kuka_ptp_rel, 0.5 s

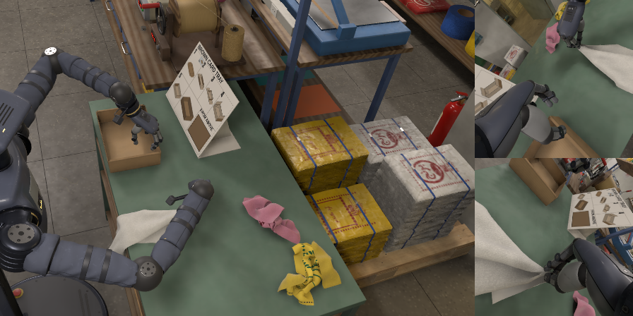R joints 73 25 -70 75 90 -62 -47, 627 -39 921, 19 0 -98, 9 100 1, 0, tips 18 36 125, 26 49 125, 7 44 124, -10 43 56, -22 42 51. L joints 104 59 -95 117 84 -69 35, 495 196 1022, -12 6 -99, -89 44 13, 46, tips 15 -16 124, 23 -77 125, 6 -77 125, -10 -40 66, -22 -39 59. Torso joints 664. Base. Camera 226 -1037 2270, 33 62 -72, 93 -36 11

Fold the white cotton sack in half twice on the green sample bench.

R: PTP_REL {A1 -1.50, A2 -12.40, A3 3.64, A4 -28.04, A5 -0.38, A6 9.93, A7 -25.06}
R: SET_index({index_x 0.7, index_y 1.2, index_z 0.7})
L: PTP_REL {A1 -0.31, A2 -4.35, A3 -3.20, A4 3.98, A5 -4.39, A6 -0.23, A7 11.86}
L: GRIP(46.1)
